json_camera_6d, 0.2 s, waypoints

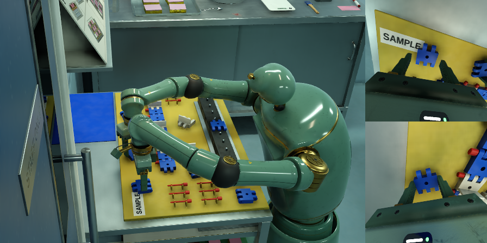R -177 104 1723, -3 84 55, 82 -29 49, 54. L -134 190 1559, -3 83 56, -22 -55 81, 72. Base. Camera 1083, 4 -83 -56
{"right": {"position": [-0.177, 0.104, 1.723], "rotation": [-0.570, -0.462, 0.680, 0.821, -0.294, 0.489], "gripper": 0.054}, "left": {"position": [-0.134, 0.190, 1.559], "rotation": [-0.975, 0.097, -0.201, -0.221, -0.549, 0.806], "gripper": 0.072}, "base": [0.000, 0.000, 0.000]}

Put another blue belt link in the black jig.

{"right": {"position": [-0.177, 0.104, 1.722], "rotation": [-0.570, -0.462, 0.680, 0.821, -0.294, 0.489], "gripper": 0.042}, "left": {"position": [-0.134, 0.190, 1.559], "rotation": [-0.974, 0.099, -0.202, -0.223, -0.547, 0.807], "gripper": 0.072}, "base": [0.000, 0.000, 0.000]}
